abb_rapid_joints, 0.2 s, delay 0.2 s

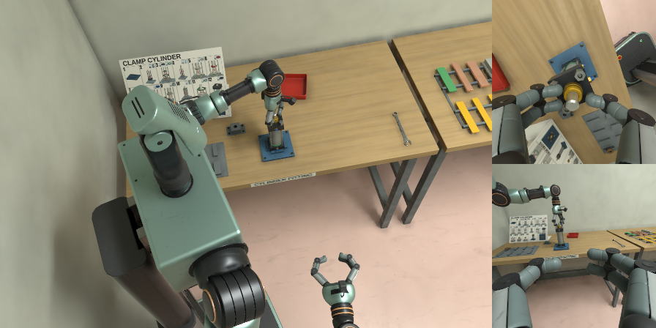R joints -18 18 95 111 -69 -14, 384 -117 1082, 34 94 -3, 94 -34 0, 34, tips 0 -26 129, 12 25 131, -12 25 131. L joints 11 37 88 37 -98 44, 465 458 1038, 1 0 -100, -70 -71 -1, 30, tips 0 24 130, 12 -23 131, -12 -23 131. Torso joints 943. Base. Camera 68 -492 2317, 14 53 -84, 92 -39 -9
T_ROB_R: MoveAbsJ [-18.2,17.9,94.7,111.0,-68.7,-14.4], vmax, fine, tool0;
T_ROB_R: g_MoveTo 33.7;
T_ROB_R: Set_thumb [0.0,-25.8,129.1];
T_ROB_R: Set_index [11.5,25.3,130.7];
T_ROB_R: Set_middle [-11.5,24.9,130.7];
T_ROB_L: MoveAbsJ [10.6,37.3,88.0,36.9,-98.4,44.2], vmax, fine, tool0;
T_ROB_L: g_MoveTo 30.0;
T_ROB_L: Set_thumb [0.0,24.2,129.5];
T_ROB_L: Set_index [11.5,-23.0,130.9];
T_ROB_L: Set_middle [-11.5,-22.8,130.7];
Set_torso [943.0];
Set_base [0.0,0.0,0.0];

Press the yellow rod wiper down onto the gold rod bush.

T_ROB_R: g_MoveTo 34.1;
T_ROB_R: Set_thumb [0.0,-25.7,129.2];
T_ROB_R: Set_index [11.5,25.7,130.5];
T_ROB_R: Set_middle [-11.5,24.4,130.5];
T_ROB_L: MoveAbsJ [10.9,38.5,89.7,38.3,-100.0,45.2], vmax, fine, tool0;
T_ROB_L: g_MoveTo 36.8;
T_ROB_L: Set_thumb [0.0,28.2,129.5];
T_ROB_L: Set_index [11.5,-27.0,131.0];
T_ROB_L: Set_middle [-11.5,-26.9,130.8];
